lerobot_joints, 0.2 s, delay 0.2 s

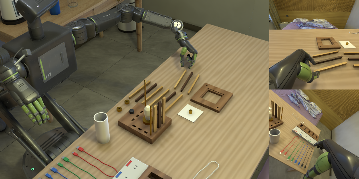R joints 7 115 30 117 -72 78 -142, 367 -325 307, 0 0 -100, 100 0 0, 96, tips 15 -12 123, 21 106 124, 4 106 125, -13 107 122, -28 104 102. L joints 91 81 -105 62 144 -49 -18, 501 544 44, 13 -59 -80, -98 -21 0, 12, tips 16 -28 124, 15 -66 126, 6 -43 73, -10 -40 66, -21 -39 59. Torso joints 258. Base. Camera 1195 -809 1128, -47 61 -64, 80 59 -3
{"right_j1.pos": 6.8, "right_j2.pos": 115.0, "right_j3.pos": 30.3, "right_j4.pos": 117.0, "right_j5.pos": -71.7, "right_j6.pos": 78.4, "right_j7.pos": -142.1, "right_grip.pos": 100, "right_thumb_x.pos": 15.0, "right_thumb_y.pos": -12.0, "right_thumb_z.pos": 123.1, "right_index_x.pos": 21.1, "right_index_y.pos": 105.6, "right_index_z.pos": 124.2, "right_middle_x.pos": 4.0, "right_middle_y.pos": 106.2, "right_middle_z.pos": 125.3, "right_ring_x.pos": -12.5, "right_ring_y.pos": 106.7, "right_ring_z.pos": 121.6, "right_little_x.pos": -28.1, "right_little_y.pos": 104.4, "right_little_z.pos": 102.2, "left_j1.pos": 90.8, "left_j2.pos": 81.0, "left_j3.pos": -104.8, "left_j4.pos": 61.6, "left_j5.pos": 144.1, "left_j6.pos": -49.1, "left_j7.pos": -17.9, "left_grip.pos": 13, "left_thumb_x.pos": 15.5, "left_thumb_y.pos": -27.7, "left_thumb_z.pos": 124.1, "left_index_x.pos": 14.8, "left_index_y.pos": -66.5, "left_index_z.pos": 125.6, "left_middle_x.pos": 6.2, "left_middle_y.pos": -43.4, "left_middle_z.pos": 73.4, "left_ring_x.pos": -10.1, "left_ring_y.pos": -40.2, "left_ring_z.pos": 65.7, "left_little_x.pos": -21.4, "left_little_y.pos": -38.9, "left_little_z.pos": 59.4, "t1.pos": 258.3, "forward.pos": 0.0, "left.pos": 0.0, "turn_left.pos": 0.0}

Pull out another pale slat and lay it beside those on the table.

{"right_j1.pos": 6.8, "right_j2.pos": 115.0, "right_j3.pos": 30.3, "right_j4.pos": 117.0, "right_j5.pos": -71.7, "right_j6.pos": 78.4, "right_j7.pos": -142.1, "right_grip.pos": 100, "right_thumb_x.pos": 14.9, "right_thumb_y.pos": -11.9, "right_thumb_z.pos": 123.1, "right_index_x.pos": 21.1, "right_index_y.pos": 105.6, "right_index_z.pos": 124.3, "right_middle_x.pos": 3.9, "right_middle_y.pos": 106.2, "right_middle_z.pos": 125.3, "right_ring_x.pos": -12.6, "right_ring_y.pos": 106.7, "right_ring_z.pos": 121.6, "right_little_x.pos": -28.2, "right_little_y.pos": 104.3, "right_little_z.pos": 102.2, "left_j1.pos": 93.3, "left_j2.pos": 81.4, "left_j3.pos": -104.6, "left_j4.pos": 64.9, "left_j5.pos": 138.8, "left_j6.pos": -48.5, "left_j7.pos": -13.5, "left_grip.pos": 13, "left_thumb_x.pos": 15.8, "left_thumb_y.pos": -28.2, "left_thumb_z.pos": 124.2, "left_index_x.pos": 14.6, "left_index_y.pos": -66.2, "left_index_z.pos": 125.5, "left_middle_x.pos": 6.1, "left_middle_y.pos": -43.6, "left_middle_z.pos": 73.8, "left_ring_x.pos": -10.1, "left_ring_y.pos": -40.6, "left_ring_z.pos": 65.3, "left_little_x.pos": -20.7, "left_little_y.pos": -39.5, "left_little_z.pos": 59.5, "t1.pos": 258.2, "forward.pos": 0.0, "left.pos": 0.0, "turn_left.pos": 0.0}
